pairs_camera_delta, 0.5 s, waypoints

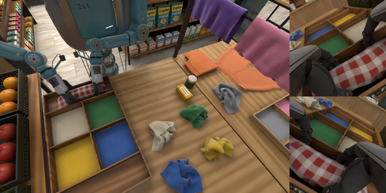R -372 -8 691, 22 41 88, 42 77 -47, 58, tips 15 11 125, 21 84 125, 4 84 125. L -274 -46 719, -31 60 73, -42 -78 47, 58, tips 15 -11 124, 21 -83 125, 4 -84 126. Base. Camera 1379, 4 -53 -85

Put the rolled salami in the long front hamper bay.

R: position x=+0 y=-11 z=-13 rotation rx=+0.2 ry=+0.2 rz=-0.2 grip=+4 thumb thumb_x=-1 thumb_y=-3 thumb_z=-1 index index_x=+0 index_y=+0 index_z=+0 middle middle_x=+0 middle_y=+0 middle_z=+0 | L: position x=+4 y=-8 z=-15 rotation rx=-0.1 ry=+0.2 rz=-0.1 grip=+5 thumb thumb_x=+0 thumb_y=+2 thumb_z=+0 index index_x=+0 index_y=+0 index_z=+0 middle middle_x=+0 middle_y=-8 middle_z=-1 | base forward=+0 left=+0 turn_left=+0.0
